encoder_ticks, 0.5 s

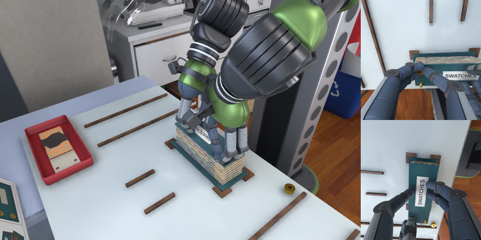R joints -46 15 59 -33 -44 -126, 462 117 98, 0 0 -100, -98 -18 0, 20, tips 0 -19 146, 12 18 147, -12 17 146. L joints 9 8 68 37 -89 68, 482 219 96, 1 2 -100, -13 -99 -2, 0, tips 0 12 144, 12 -2 144, -12 -8 147. Torso joints 815. Base. Camera 749 465 446, -46 -66 -60, -81 59 -3
1521,2213,2723,1674,1544,612,20,0,-19,146,12,18,147,-12,17,146,2150,2139,2821,2471,1037,2823,0,0,12,144,12,-2,144,-12,-8,147,815,0,0,2048

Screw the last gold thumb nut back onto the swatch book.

1521,2215,2720,1674,1544,612,20,0,-19,146,12,18,146,-12,17,147,2150,2141,2819,2468,1037,2824,0,0,3,141,12,-1,143,-12,1,143,815,0,0,2048
